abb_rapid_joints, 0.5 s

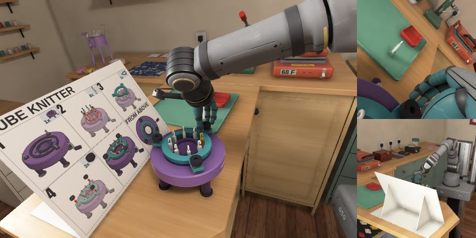R joints 1 28 -8 81 -33 81 109, 492 -158 122, 0 0 -100, -32 -95 0, 36, tips 13 14 104, 18 63 105, 3 63 105. Torso joints 538. Base. Camera 439 299 425, 23 -82 -52, -97 -20 -11
MoveAbsJ [1.2,28.0,-7.5,80.5,-33.3,81.1,108.7], vmax, fine, tool0;
g_MoveTo 36.3;
Set_thumb [12.8,14.4,104.5];
Set_index [18.2,63.4,105.4];
Set_middle [3.2,63.2,105.2];
Set_torso [538.5];
Set_base [0.0,0.0,0.0];

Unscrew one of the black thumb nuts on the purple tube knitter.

MoveAbsJ [1.3,28.2,-7.6,80.2,-33.1,81.2,108.7], vmax, fine, tool0;
g_MoveTo 25.2;
Set_thumb [12.8,20.4,104.5];
Set_index [18.2,58.4,105.4];
Set_middle [3.2,58.2,105.2];
